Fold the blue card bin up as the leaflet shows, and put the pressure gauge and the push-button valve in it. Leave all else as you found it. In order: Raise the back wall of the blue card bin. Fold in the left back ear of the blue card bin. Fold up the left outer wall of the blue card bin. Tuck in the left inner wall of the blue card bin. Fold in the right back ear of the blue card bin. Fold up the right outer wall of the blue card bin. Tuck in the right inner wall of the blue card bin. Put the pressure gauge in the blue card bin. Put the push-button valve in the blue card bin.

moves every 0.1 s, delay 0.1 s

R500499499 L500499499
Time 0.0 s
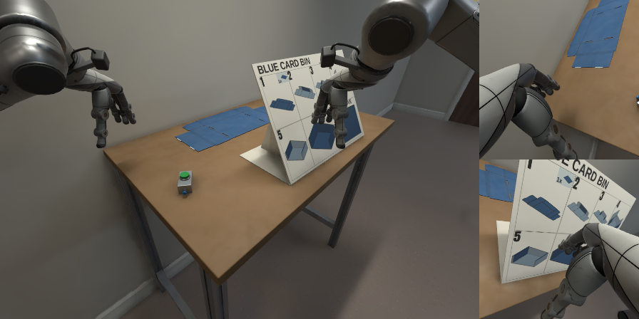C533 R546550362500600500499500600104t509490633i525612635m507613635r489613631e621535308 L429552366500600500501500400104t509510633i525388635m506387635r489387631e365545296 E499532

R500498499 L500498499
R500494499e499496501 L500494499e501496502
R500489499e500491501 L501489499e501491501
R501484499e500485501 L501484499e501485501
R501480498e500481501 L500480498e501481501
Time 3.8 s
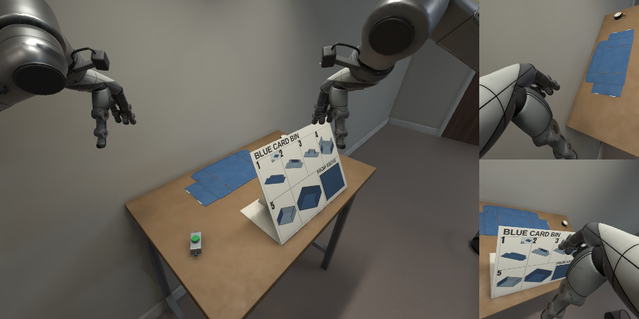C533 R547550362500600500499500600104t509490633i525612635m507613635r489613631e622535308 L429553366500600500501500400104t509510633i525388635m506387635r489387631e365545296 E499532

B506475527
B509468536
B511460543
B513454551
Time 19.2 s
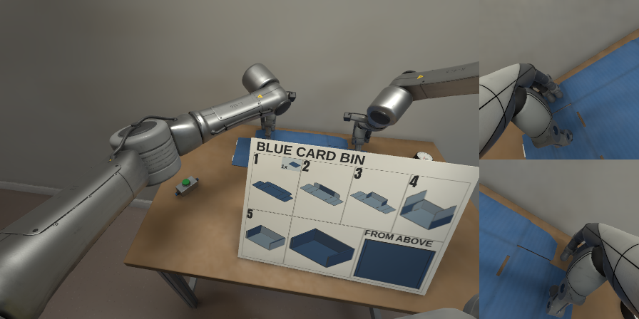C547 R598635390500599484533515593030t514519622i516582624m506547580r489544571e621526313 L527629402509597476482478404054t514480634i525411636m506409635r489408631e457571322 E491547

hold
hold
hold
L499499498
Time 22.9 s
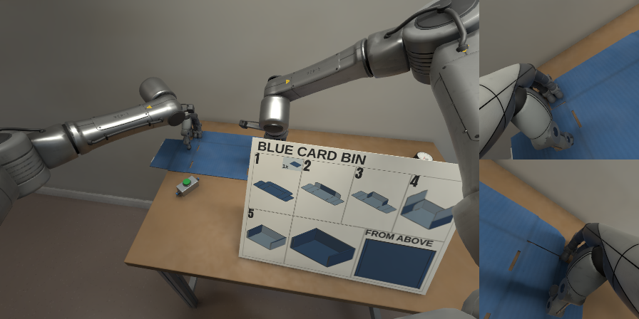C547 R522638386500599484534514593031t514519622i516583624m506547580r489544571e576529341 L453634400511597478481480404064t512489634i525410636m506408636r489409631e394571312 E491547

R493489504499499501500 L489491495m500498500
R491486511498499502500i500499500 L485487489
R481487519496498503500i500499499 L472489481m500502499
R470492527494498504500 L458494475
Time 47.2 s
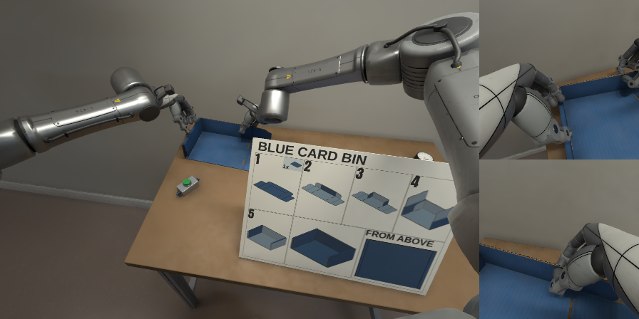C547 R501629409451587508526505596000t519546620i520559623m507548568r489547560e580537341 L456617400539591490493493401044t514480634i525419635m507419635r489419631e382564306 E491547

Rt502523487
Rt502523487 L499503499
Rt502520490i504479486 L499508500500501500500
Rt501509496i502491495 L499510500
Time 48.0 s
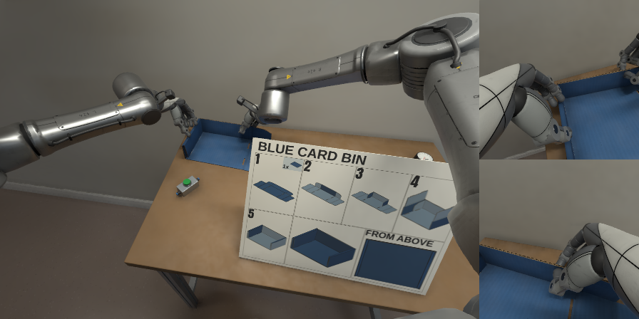C547 R501629410451587509526505596000t519544621i520561624m507548568r489547560e580537341 L456620401540591490492493401044t514480634i525419635m507419635r489419631e383566307 E491547

R500499499t500499500i500500499
R500497499t499496500i500504499
R500495499t500497500i500501499m500499503r500499502
R502494498499502496500t499495501i499504500r500499503
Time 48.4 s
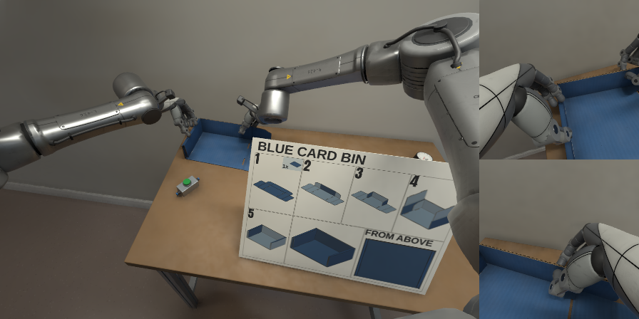C547 R500628410451587509526505596000t518541621i519564623m507548569r489546561e580536341 L456620401540591490492493401045t513480634i525419635m507419635r489419631e383566307 E491547

R506496497498504491500m500499505r500498505 Lt500499500i500499501
R508497495497506487500t499493501i499506500m500500506r500499505
R509497495497507485500t499496501i499502500m500500507r500499506 Lt500499499i500498501
R510497495496507483500t499494500i499503500m500500505r500499505
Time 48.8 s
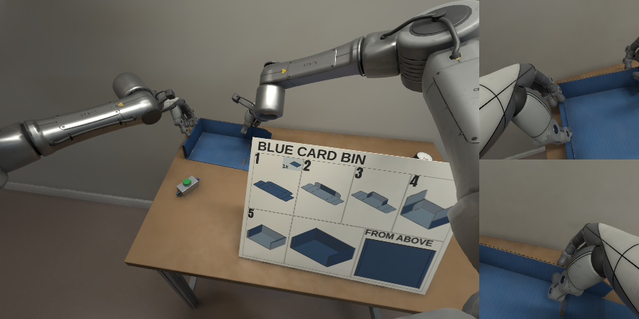C547 R504627408465593509534504594007t517535622i518569623m507547576r489544567e575532342 L456620401540591491492493401045t513480634i525420636m507419635r489419631e383567307 E491547

R510497495496507483500t500497500i500501500
R511497495496507483500t499494500i499504500m500500502 Lt500499500
R511498494496507483500t500498500i500501500r500500501 Li499497500
R510498494496506484500t499495500i499504500
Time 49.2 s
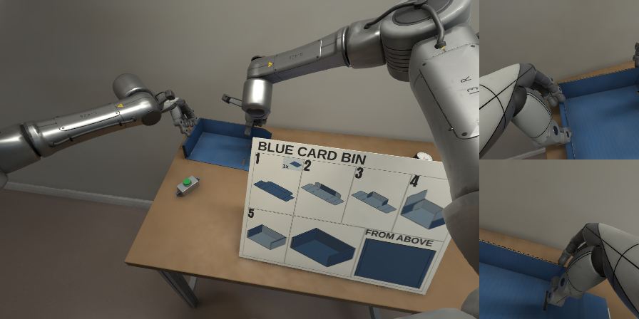C547 R510626406488599506544500590014t516530622i518572623m507547579r489544571e567528343 L456621401540591491492494401044t514480633i525420635m507419635r489419631e383567307 E491547

R509499495497505486500t500498500i500501500 Li499497500
R508501494498503490500t499495500i499504500 Lt500499501i499497501
R507502494499502493500t500498500i500501500
R507503494499500495500t499496500i499504500 Li499496501
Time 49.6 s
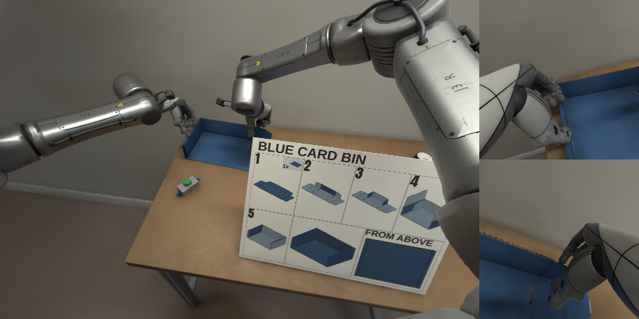C547 R514627404503600503548496588020t516526622i517576624m507547580r489544571e561527343 L456621401540591491491493401044t514480634i525420636m507419635r489419631e383567307 E491547

R507503494499500496500t500499500i500502500
R507504494499500496500t499496500i499505500
R507504493499500496500t500498500i500503500 Li498496500
R506503494499500497500t499496500i499506499
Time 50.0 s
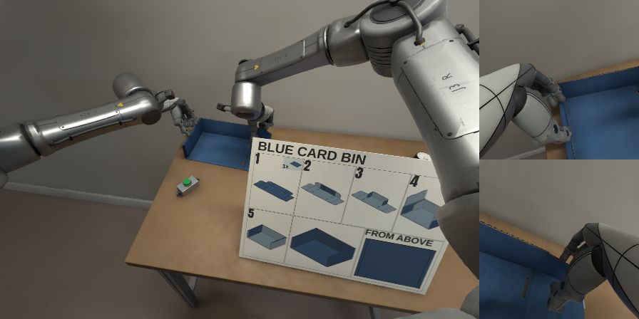C547 R517628401509600502547494588025t515523622i517581624m507547580r489544571e561527343 L456620401540591490491493401044t514479634i525419636m507419635r489419631e383567307 E491547

R505502495499500498500t499493503i500506503
R503501497499500498500t498492505i500509507
Rt497487509i500508509 Lt500501500
Rt497488509i500504508 Li500497500
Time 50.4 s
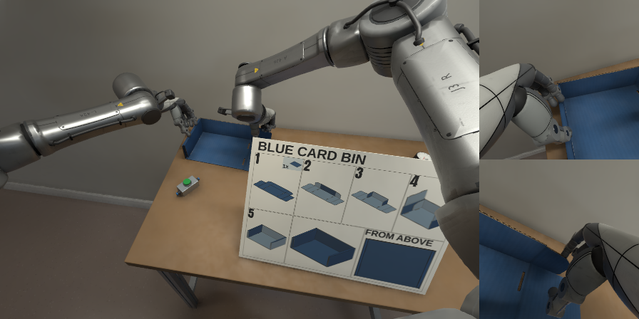C547 R518629400512599501547494588041t513513628i516592631m507547580r489544571e561527343 L456620401540591490491493401044t514479634i524418635m507419635r489419631e383567307 E491547

Rt498490506i500505505
Rt499497502i500503502
Li500497501
Rt500501500
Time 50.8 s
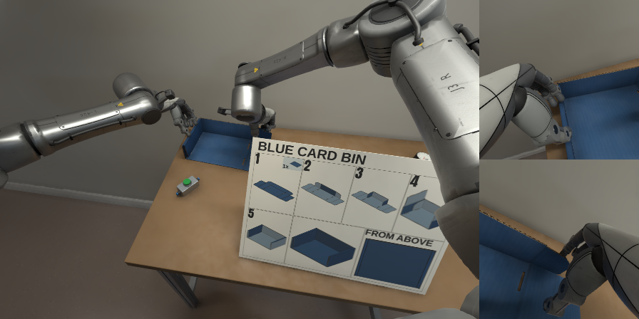C547 R518629400512599501547494588051t511505634i516596635m507547580r489544571e561527343 L456621401540591490492493401045t514480634i524418635m507419635r489419631e383567307 E491547

R501501500t500501500
Li501497501
hold
hold
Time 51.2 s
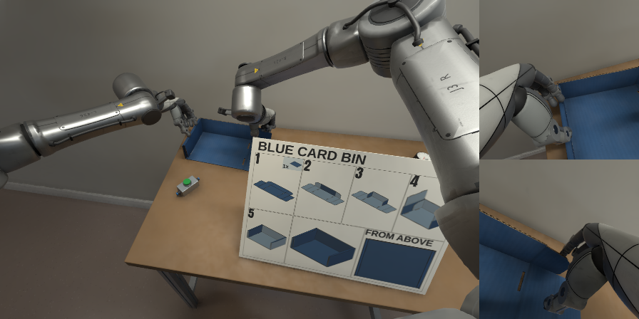C547 R518629400512599501547494588050t511506634i516596635m507547580r489544571e561527343 L456621401540591491492493401045t514480634i525419636m507419635r489419631e383567307 E491547

hold
R499499493
R497499486500501500500e496495499
R494500477
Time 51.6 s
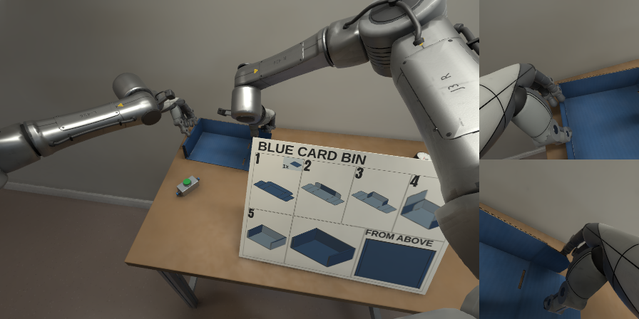C547 R517629397512599501548494588050t511506634i516596635m507547580r489544571e560526343 L456621401540591491492493401045t514480634i525419636m507419635r489419631e383567307 E491547

R489500472501500501500
R482502472506500502500
R476503476511500502500
R471503483511500505500
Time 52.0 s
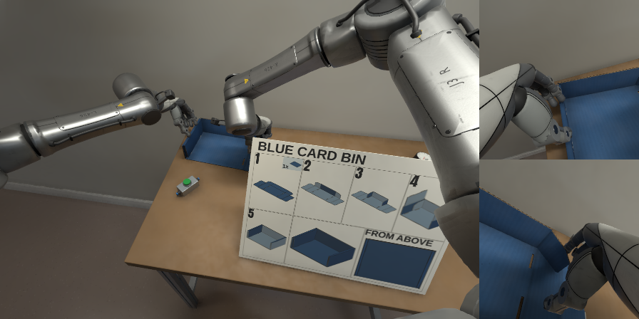C547 R511630387509599509548487587051t511506634i516598635m507547580r489544571e555524343 L456621401540591491492493401044t514480634i525419636m507419635r489419631e383567307 E491547

R468501492509500509500i500498501
R469500502506500512500i501497501
R473500511504500512500
R478499518503499511500i501498500
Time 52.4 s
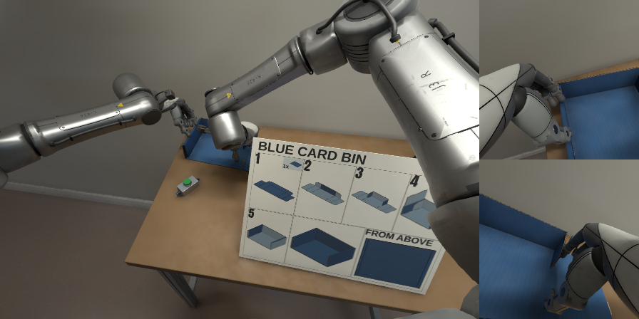C547 R498630388495598519550486585050t511506634i516596636m507547580r489544571e550527343 L456621401540591491492493401044t514480634i525419636m507419635r489419631e383567307 E491547

R485499522502499510500 Li500496500
R492498520502500507500
R497499515501500504500
R499500507i500502500 Li499497500
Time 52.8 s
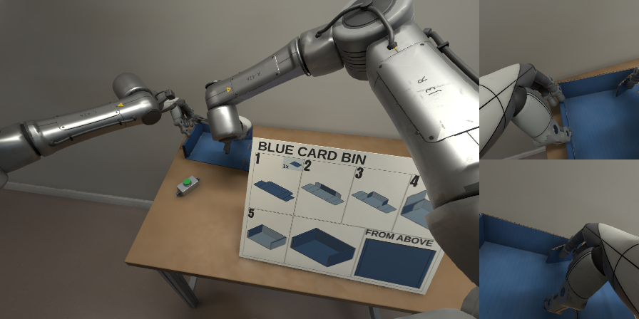C547 R493629395486597521551489585049t511506634i516594636m507547580r489544571e551529344 L456621401540591490492493401044t514480634i525418635m507419635r489419631e383567307 E491547

R501499500
R503496488500500498500i500502499
R505492479499500497500i500501499
R507488484496504499500t500503500i500498500
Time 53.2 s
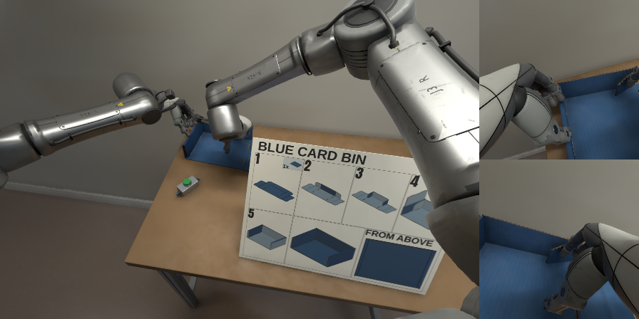C547 R493628392487597520551489585049t511506634i516595635m507547580r489544571e551527343 L456621401540591490491493401045t514480634i525418635m507419635r489419631e383567307 E491547

R510484497493508502500t500512500i500489501m500500498r500500498
R513481506490511505500t501524498i501477499m500500497r500500497
R516479507489513507500t501526497i502475497m500500496r500500497 Li500498501
R520482504489515508500t501529493i503473493m500500497r500500497 Lt500502500
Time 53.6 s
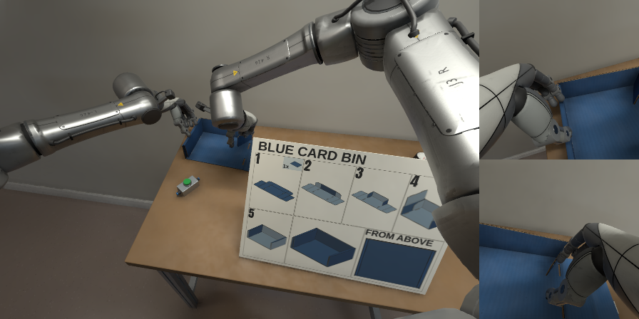C547 R498621392484598511563502578017t515527633i517573634m507547577r489544568e558524342 L456621401540591490491493401045t514480634i525418635m507419635r489419631e383567307 E491547

R523487499490516507500t500520493i502481493m500500497r500500497
R526494494491517505500t499512495i502490495m500500497r500500497
R529499490493517504500t496476501i498518496m500500506r500500505 Lt500501501
R532502487493518503500t498482495i497523497
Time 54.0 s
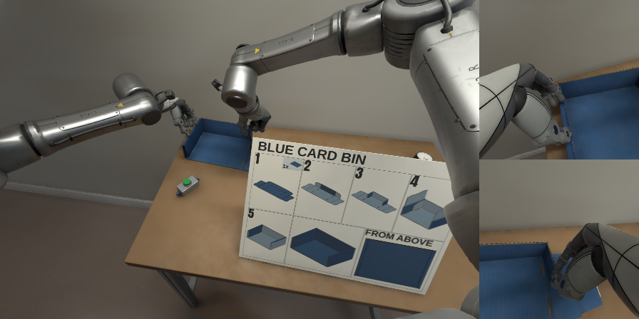C547 R508618390477597504579516560000t517540628i520561627m507546575r489543566e569523341 L456621401540591491492494401045t514480634i525419635m507419635r489419631e383567307 E491547

R533503486493518503500i498514496
R534506486493518504500t500496494i499506497e523503496
R534511486495518504500t499493498i499505498
R536520486497517505500t499493500i499507500
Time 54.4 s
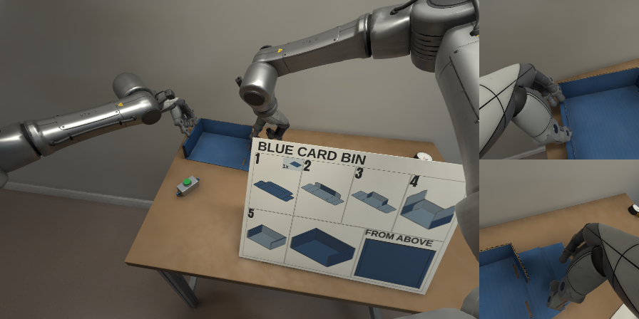C547 R521620384472596502590525536023t515524622i517579623m507547581r489544571e579524339 L456621401540591490492493401044t514480634i525419636m507419635r489419631e383567307 E491547

R536528486499515505500i499504500
R532530487499512505500t500498500i500501500
R524525489500509504500 Lt500502500
R514514494
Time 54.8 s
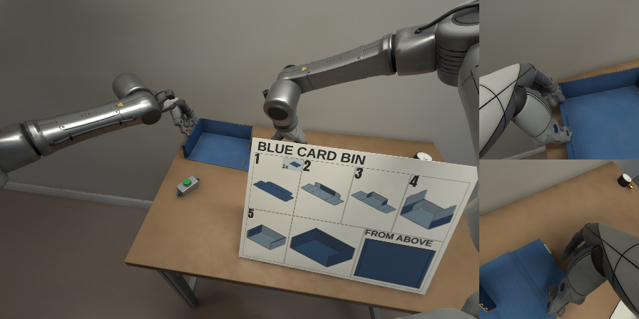C547 R534631379466594507593532519030t514519622i516582623m507547581r489544571e590530337 L456621401540591490492493401044t514480634i525419636m507419635r489419631e383567307 E491547

R505504497
R500500499500500500500
hold
hold
R499506499500501500500 L498507498499500497500
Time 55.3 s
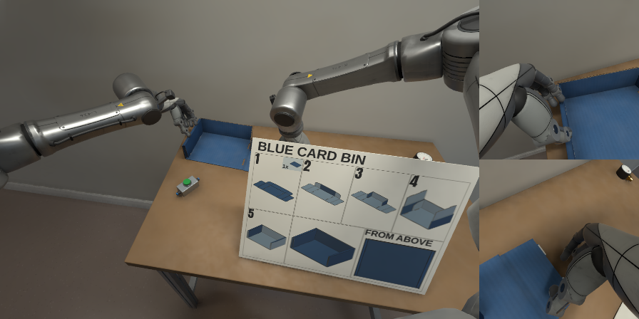C547 R535633378466594508593533518030t514519622i516582623m507547581r489544571e591531336 L456621401540591491492493401045t514480634i525419636m507419635r489419631e383567307 E491547

R497512499 L495507499498500493500
R496511499 L493507500497500492500e498504497
R494505500 L493507500498500493500t500502500e499503499
R490502502 L495506499499500496500
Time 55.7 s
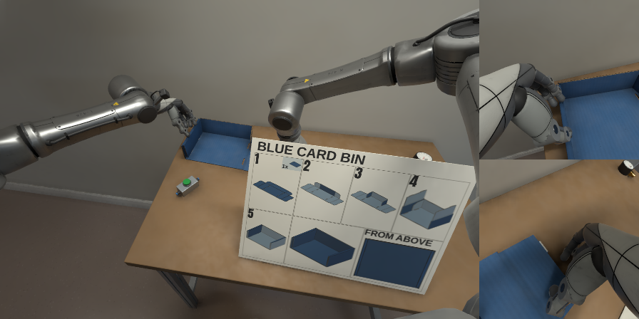C547 R534636378466594508593533517030t514519622i516582623m507547581r489544571e589533338 L454621402548587488491492401045t514480634i525419636m507419635r489419631e381567305 E491547

R486500503 L498506499i499497500
R484499504
R485497503 L500506498
R488488502504500499500 L502505497500500504500
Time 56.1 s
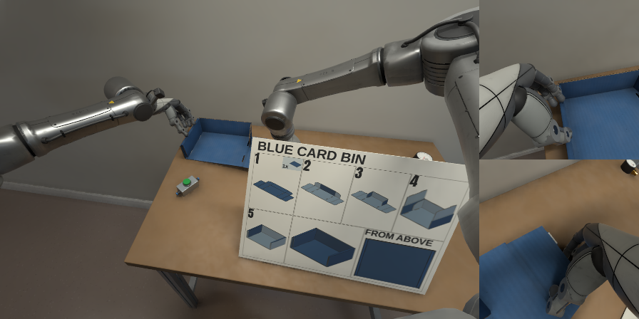C547 R528636380466594508593533517030t514519622i516582623m507547581r489544571e584534339 L454621402550586488491491401045t513481634i525419635m507419635r489419631e381567305 E491547

R490476501507500498500 L505505496501500507500
R485463502509500498500 L508505495502500508500
R476457503509500498500e481472500 L508505496502500508500t500501500
R466457506509500497500
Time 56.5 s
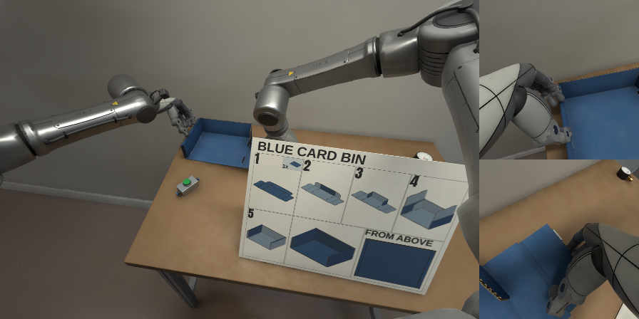C547 R523626381468593517594529520032t514519622i516586624m507547580r489544571e580525339 L455621401543590490492493401045t514480634i525418635m507419635r489419631e382566306 E491547

R458463508509500497500i501494499m500501500 L503506497500500502500
R452472510509500498500i501492498
R451481511509500498500i502490498 Lt500501501
R460491509507500498500i501491498 Lt500501501i500499501
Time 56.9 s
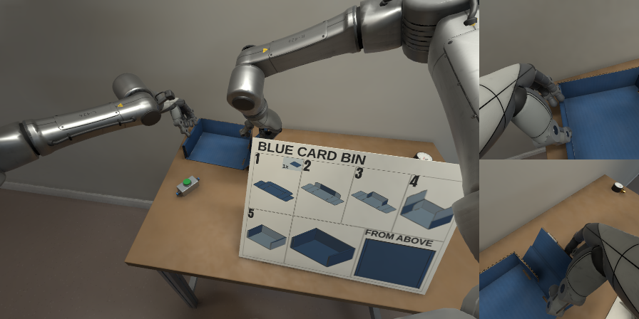C547 R505611386472592529595522523032t514519622i516586624m507547579r489544571e564520341 L456621401540591491492494401045t514480634i524418635m507419635r489419631e383566307 E491547

R472497505505500499500i501491498 Lt500498500i500501500m500501500
R486498502m500500501 Lt500493499i500504500m500502500
R496495501502500501500 Lt500492499i500505500
R507485498i500498499 Lt500493500i500504500
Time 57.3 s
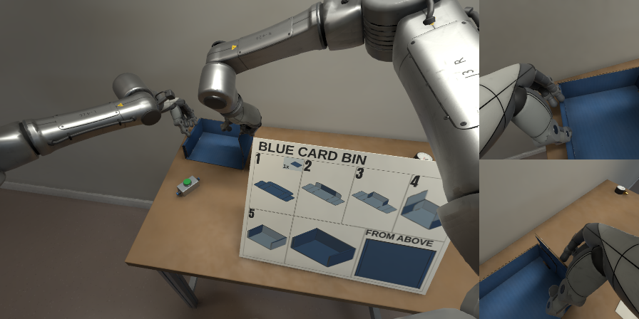C547 R497610387473591533595520524029t514518622i517579623m507547580r489544571e557520341 L456621401540591491492493401043t514479634i525418635m507420635r489419631e383566307 E491547

R518476495499499501500i500499499 Lt500497500
R530478492497499501500 Lt500499500i500502500m500499500
R536489492497500501500i500502501 Lt500501500
R526496494i499504501
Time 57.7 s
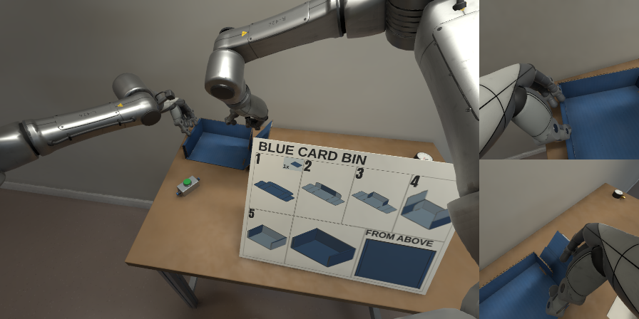C547 R505603385472591531595521524028t514519622i517578622m507547581r489544571e569514339 L456621401540591491492494401040t514476634i525419636m507420635r489419631e383566307 E491547

Lt499502500i500501500m500499500
R501500500499500499500
R499500500
hold
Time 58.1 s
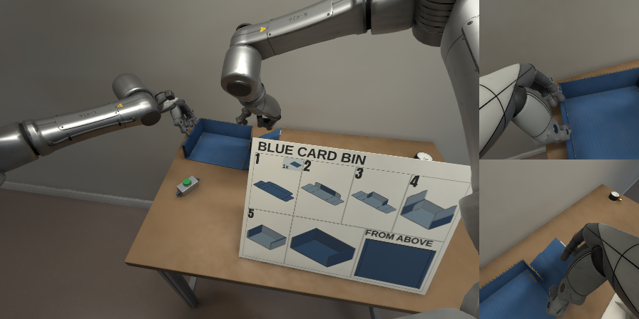C547 R510602384472591530595522524030t514519622i516582623m507547581r489544571e571514338 L456621401540591491492494401041t514476633i525419635m507419635r489419631e383566307 E491547

Ri500501501
Rt499498503i500504505m500500504r500499501
Rt498491509i502513511m499501522r500498514
Rt496480511i503523511m498523544r499508540
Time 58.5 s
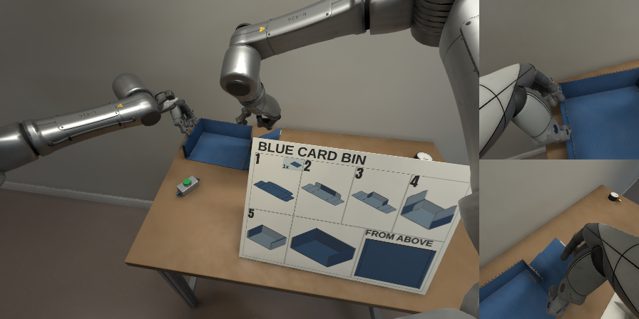C547 R510602384472591530595522524036t513515627i517589630m506546589r489542576e571514338 L456621401540591491492494401041t514476633i525419635m507419635r489419631e383566307 E491547

Rt496477507i507522506m500557547r497548556
Rt497482501i506510501m501560528r499567542
Ri505505499r501555516
Rm501516500
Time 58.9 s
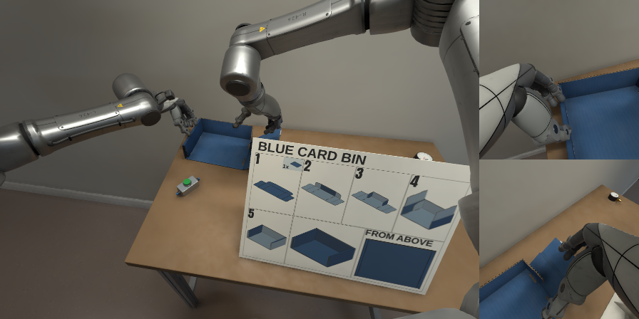C547 R510602384472591530595522524100t509492633i524608636m506608635r488604633e571514338 L456621401540591491492494401041t514476633i525419635m507419635r489419631e383566307 E491547

Rt500498500m500505500r501510498
R502500499t500501501i500499500m500501500r500503499 Lt499502501
R507501499500501500500m500498500
R513503500500502501500t501504501i500499500m500499500r500499500
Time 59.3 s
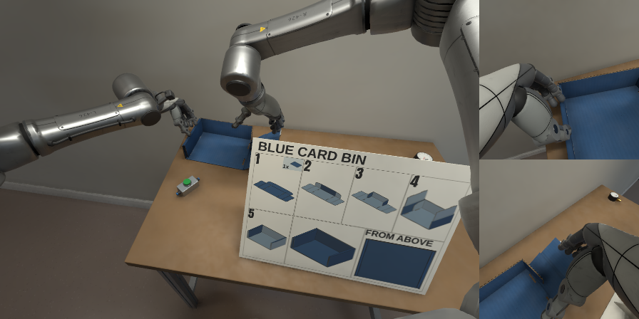C547 R511602384472591530595521523103t509491633i525610635m506612635r489612631e572514338 L456621401540591491492494401041t514476634i525419636m507419635r489419631e383566307 E491547

R519504500500502501500i500499500r500497500
R522505499499502500500t500508502i500495501m500498500r500494500
R523506499499502500500t500501500i500498500m500499500r500499500
R523506499499503500500t500502499i500496500m500496500r500498500e514502497
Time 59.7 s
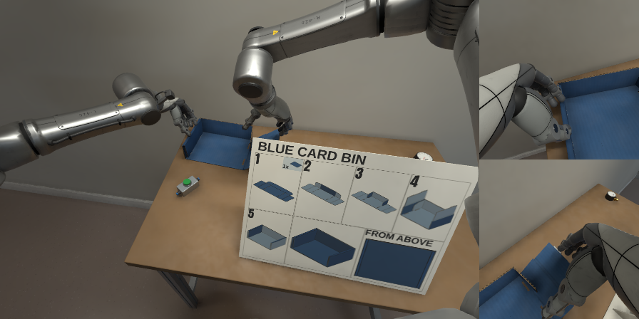C547 R520605384472591530595522520095t510497635i525607636m506610635r489608631e578515337 L456621401540591491492493401041t514476634i525419636m507419635r489419631e383566307 E491547

R522505499i500497500m500495500r500496500e513500496
R522504499500503500500t500502499i500496500m500495500
R522505499t501504500i500496500m500495500r500495500
R522505499499503501500t501506500m500495500r500495500
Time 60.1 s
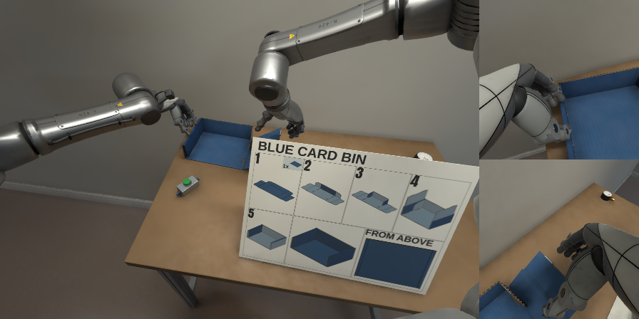C547 R528607384473591531596523517088t510499634i525602636m506604635r489603631e584514335 L456620401540591491492493401041t514476634i525419636m507419635r489419631e383565307 E491547

R522505499t501506500i500497500m500495500r500495500
R523505499499503500500t501505500i500497500m500495500r500495500
R520506498t501505500i500497500m500495500r500495500
R516506498500502499500t501505500i500497500m500495500r500495500
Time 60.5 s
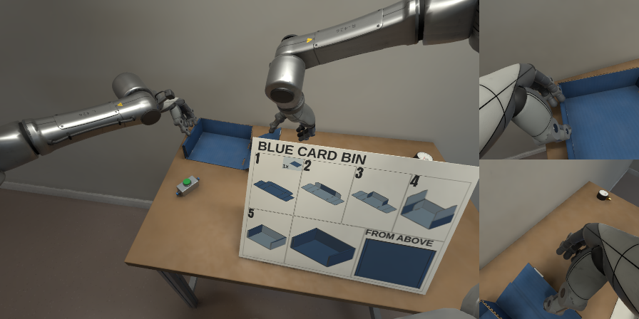C547 R536609384474592530596524513076t511506634i524598636m506597635r489596631e591515332 L456620401540591491492493401041t514476634i525419636m507419635r489419631e383565307 E491547

R512506497t501505500i500497500m500495500r500495500
R510506496500501499500t501505500i500495500m500495500r500495500
R508507495500500498500t501504501m500495500r500496500
R508507495500500498500t501505501i500496500m500495500r500496500
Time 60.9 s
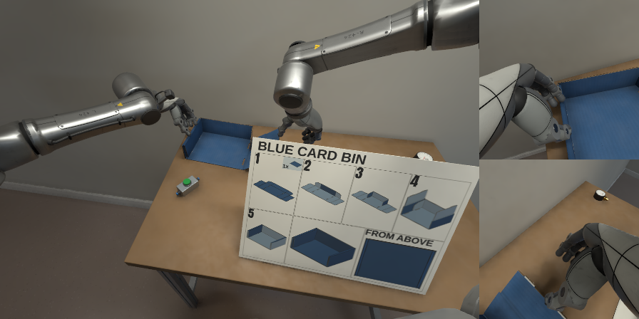C547 R541612382475592531597522512064t512512634i524593636m506591635r489590631e593516332 L456620401540591491492493401041t514476634i525419636m507419635r489419631e383565307 E491547

R506508496t501504500i500496500m500495500r500496500
R505509496i500495500m500495500r500495500
R502512497t501503500m500495500r500495500
R500513498500500501500t501503500i500496500m500495500r500495500
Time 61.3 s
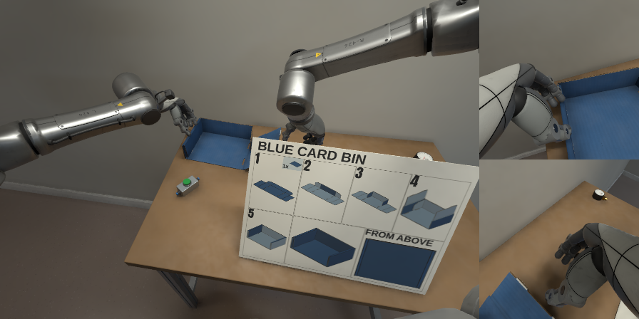C547 R543616381476592531597521512054t513516634i524588636m506585635r489584631e594518332 L456620401540591491492493401041t514476634i525419636m507419635r489419631e383565307 E491547

R498514499t501504500i500495500m500495500r500496500 L502508498
R497513499500500501500t501504500i500495500m500495500r500496500 L502509497500501500500
R497512499500500502500t501504500i500495500 L502511497
R497509500500499502500t501504500i500494500m500497500r500497500 L501512497
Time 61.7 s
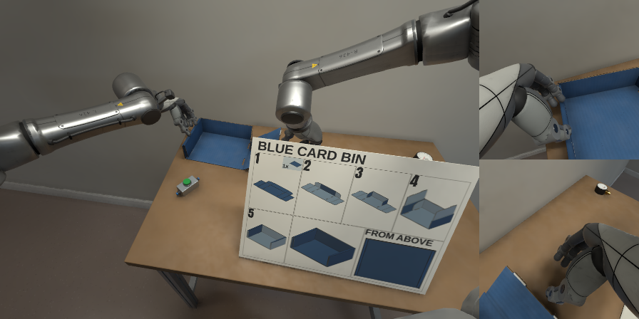C547 R542622381474592531596523512042t514522634i524581636m506578635r489579631e593522334 L456621402540591490491493401041t514476634i525419635m507419635r489419631e383566307 E491547

R492506501500498503500t501504500i500494500m500498500r500497500
R486502503500498505500t500507499i500495499m500497499e495503503
R483497505500498508500t501517496i500490497m500494498e498501501
R482492506500497509500t500500501i501500500m501500500
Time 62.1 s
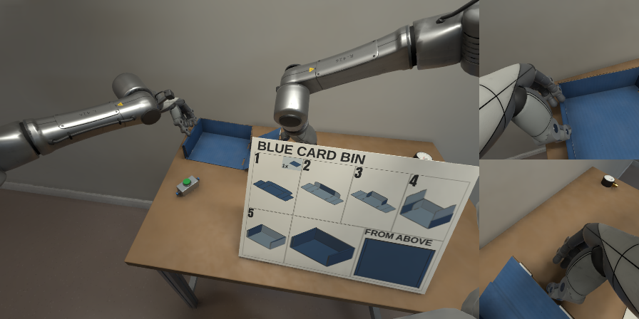C547 R537623382468590530594529514027t515531633i524573634m506574634r489576631e592523335 L456621402540591490491493401041t514476634i525419635m507419635r489419631e383566307 E491547

R479489506499497509500t499494502m500502501 L502512497
R475487507499497508500t498488502
R471490508500498505500t498489501i500501500
R470491509500499503500
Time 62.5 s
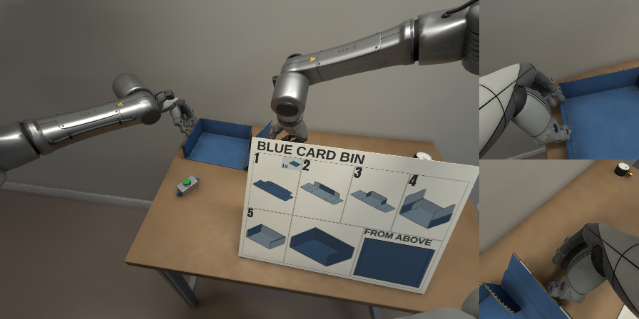C547 R527618385457586528590539518036t514524634i525576635m506576635r489576631e591523335 L456621402540591490491493401041t514477634i525420635m507419635r489419631e383566308 E491547

R472494507
R475496506
R478498505501500498500
R481498504501501496500t500501500
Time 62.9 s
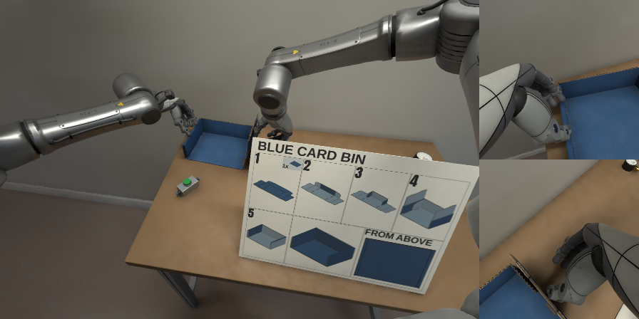C547 R516616387457586528590540518038t514522634i525576635m506576635r489576631e583524338 L456621402540591490491493401041t514477634i525420635m507419635r489419631e383566307 E491547

R481498504501502494500
R480498504500503492500t500501500
R479501505501503491500
R479506505501503491500t500498500
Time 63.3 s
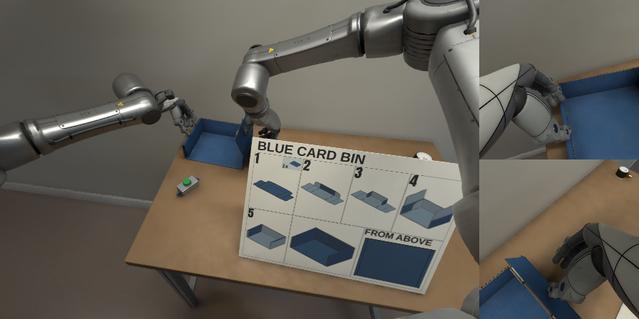C547 R509616389467590529594530515033t515527634i525576635m506576635r489576631e570524342 L456621402540591490491493401041t514477634i525419635m507419635r489419631e383566308 E491547

R484511503501503492500
R490513502500503492500
R496511500500503494500t499494501
R500509499500502495500
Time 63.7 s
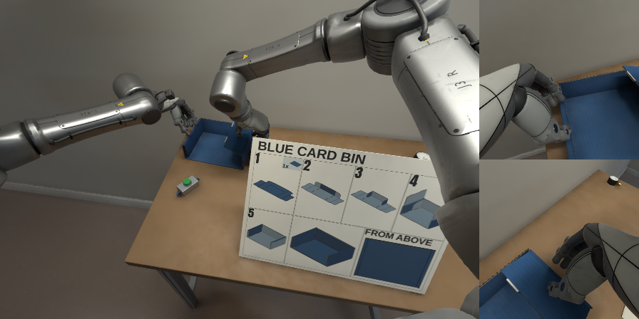C547 R505619390478592531597520511032t515527633i525576635m506576635r489576631e558527343 L456621402540591490491493401041t514477634i525419635m507419635r489419631e383566308 E491547

R503507499501501496500
R504505499500501497500t499495501
R503503499500501498500
hold
